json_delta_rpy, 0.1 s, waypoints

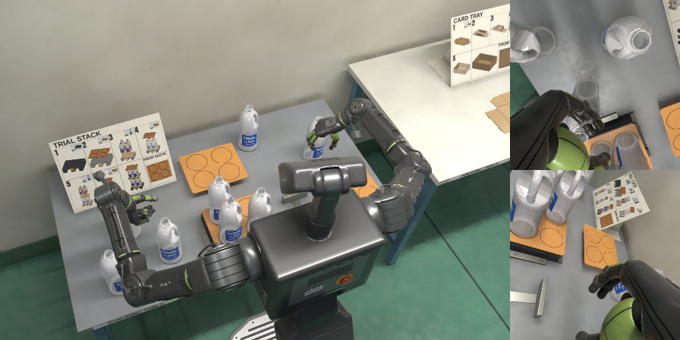R 525 -335 286, 1 0 -100, 42 91 0, 52, tips 15 13 124, 24 80 125, 7 81 125, -10 40 66, -21 39 59. L 493 318 291, 23 -86 -45, 12 -43 89, 29, tips 15 -25 124, 24 -68 126, 6 -69 126, -10 -40 66, -21 -39 60. Base. Camera -472 401 1684, 56 -26 -79, -38 -92 4

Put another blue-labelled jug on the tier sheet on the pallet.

{"right": {"position": {"x": 2.1, "y": 0.1, "z": -2.4}, "rotation": {"roll": 0.2, "pitch": 0.3, "yaw": 0.0}, "grip": 0.55, "thumb": {"thumb_x": 0.0, "thumb_y": 0.1, "thumb_z": 0.0}, "index": {"index_x": 0.1, "index_y": 0.5, "index_z": 0.0}, "ring": {"ring_x": 0.0, "ring_y": 0.1, "ring_z": 0.1}, "little": {"little_x": 0.2, "little_y": -0.1, "little_z": 0.0}}, "left": {"position": {"x": 3.2, "y": -2.3, "z": -1.8}, "rotation": {"roll": 0.3, "pitch": -0.2, "yaw": -0.3}, "thumb": {"thumb_x": 0.2, "thumb_y": -0.7, "thumb_z": 0.3}, "index": {"index_x": -0.8, "index_y": -0.6, "index_z": -0.8}, "middle": {"middle_x": 0.0, "middle_y": -0.2, "middle_z": 0.1}, "ring": {"ring_x": 0.0, "ring_y": 0.0, "ring_z": 0.6}, "little": {"little_x": 0.0, "little_y": 0.0, "little_z": -0.9}}, "base": {"forward": 19.5, "left": -10.0, "turn_left": 0.0}}
